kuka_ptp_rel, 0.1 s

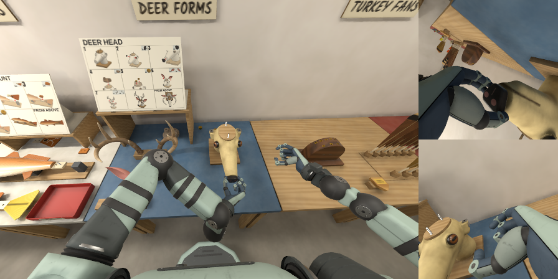R joints 116 108 47 132 5 6 -31, 446 -285 231, 44 83 -34, 88 -47 2, 27, tips 13 12 91, 13 66 92, 5 37 62, -8 34 55. L joints 83 -11 62 117 66 99 -106, 386 -116 144, 100 0 0, 0 96 28, 40, tips 12 -12 104, 20 -64 105, 6 -64 105, -8 -37 47. Torso joints 775. Base. Head -3 48. Camera 130 -7 686, 66 -3 -75, -5 -100 0

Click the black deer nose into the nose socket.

R: PTP_REL {A1 -0.02, A2 0.08, A3 0.05, A4 0.06, A5 0.04, A6 0.00, A7 -0.03}
R: GRIP(26.9)
L: PTP_REL {A1 -0.15, A2 0.08, A3 0.12, A4 0.08, A5 -0.04, A6 0.12, A7 -0.25}
L: GRIP(24.5)
L: SET_ring({ring_x 0.0, ring_y 1.1, ring_z 1.0})
